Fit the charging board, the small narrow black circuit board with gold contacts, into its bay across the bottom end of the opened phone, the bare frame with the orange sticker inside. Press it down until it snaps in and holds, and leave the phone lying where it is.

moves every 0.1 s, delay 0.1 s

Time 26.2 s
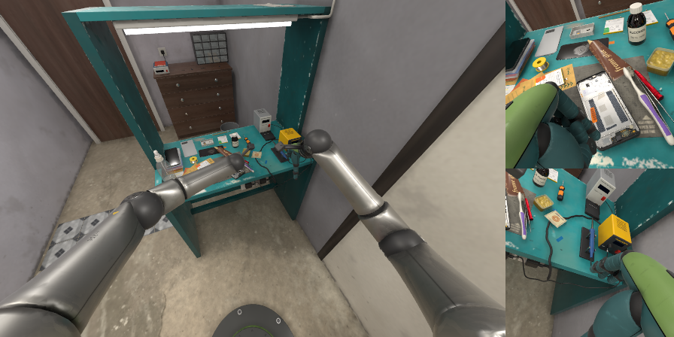C547 R541627370500600500494500600096t515488623i521606624m504606625r487607622l472604602e594615287 L478662395523595523571500430000t521456580i517452625m506456574r490460566l478461559e429600303

L489487482
L492490488
L496495495
Le497496501
L500500500
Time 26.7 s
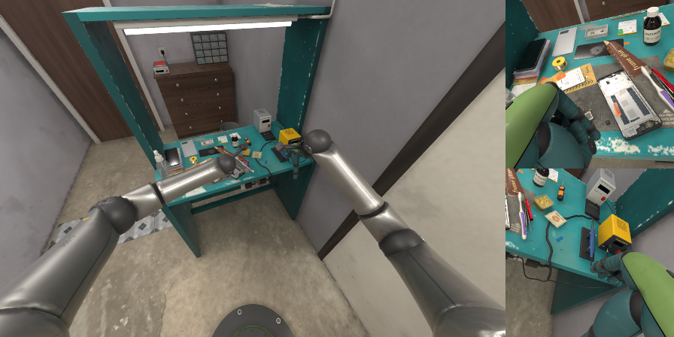C547 R541627370500600500494500600096t515488623i521606624m504606625r487607622l472604602e594615287 L472655387523595523571500430000t521456580i517452625m506456574r490460566l478461559e417600299

hold
hold
hold
hold
hold
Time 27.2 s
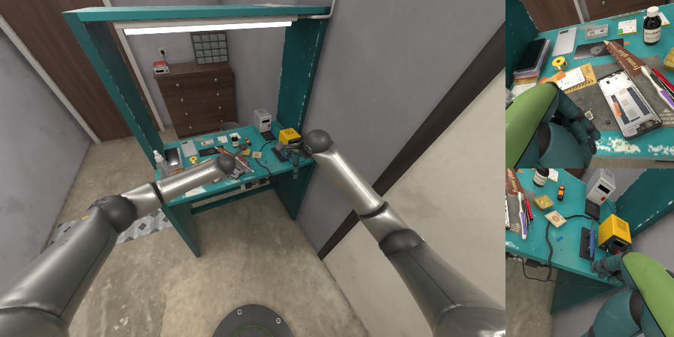C547 R541627370500600500494500600096t515488623i521606624m504606625r487607622l472604602e594615287 L472655386523595523571500430000t521456580i517452625m506456574r490460566l478461559e417599300

hold
hold
hold
hold
hold
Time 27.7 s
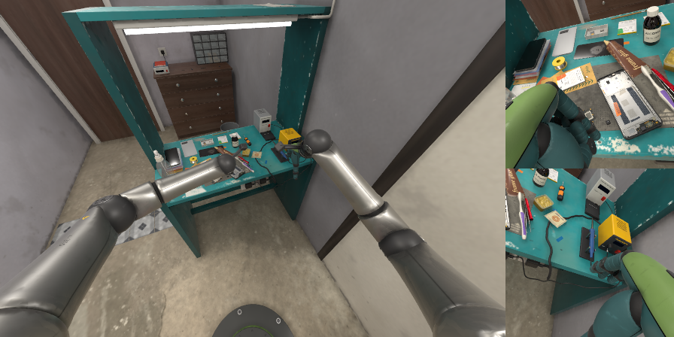C547 R541627370500600500494500600096t515488623i521606624m504606625r487607622l472604602e594615287 L472655386523595523571500430000t521456580i517452625m506456574r490460566l478461559e417599300

done
